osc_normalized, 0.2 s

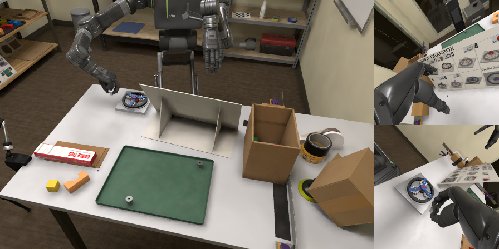R 530 -362 124, 1 0 -100, 7 100 0, 16, tips 15 32 124, 24 63 125, 6 64 125, -10 43 56, -21 42 51. L 618 84 307, 0 0 -100, -100 0 0, 96, tips 15 12 123, 21 -106 124, 4 -106 125, -13 -107 122, -28 -104 102. Base. Camera 1612 -102 871, -73 8 -67, 9 100 2

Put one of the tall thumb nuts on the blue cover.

[0.015, -0.011, -0.014, 0.003, 0.005, 0.000, 0.96, 0.000, 0.000, 0.000, 0.000, 0.000, 0.000, 0.000, 0.000, 0.000, 0.000, 0.000, 0.000, 0.000, 0.000, 0.000, 0.018, -0.013, -0.010, 0.002, 0.004, 0.000, -1.00, 0.000, 0.000, 0.000, 0.000, 0.000, 0.000, 0.000, 0.000, 0.000, 0.000, 0.000, 0.000, 0.000, 0.000, 0.000, 0.004, -0.004, 0.002]
